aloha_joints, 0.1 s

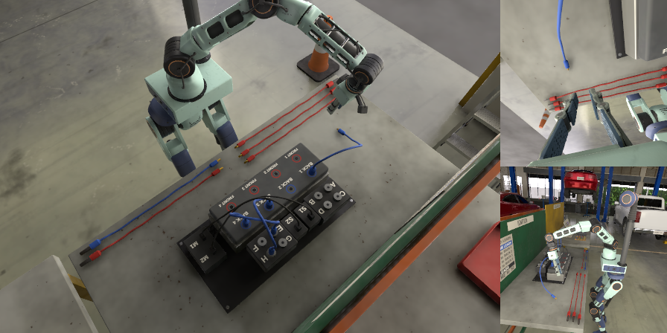R joints -55 50 -38 71 42 84 17, 455 372 205, -29 12 -95, -8 -99 -10, 28. Torso joints 382. Base. Camera 881 -370 1161, -39 31 -87, 63 78 -1
[-0.953, 0.874, -0.665, 1.231, 0.732, 1.465, 0.298, 0.20, 0.382, 0.000, 0.000, 0.000]

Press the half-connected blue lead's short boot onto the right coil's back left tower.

[-0.864, 1.012, -0.607, 1.055, 0.821, 1.532, 0.368, 0.20, 0.381, 0.000, 0.000, 0.000]
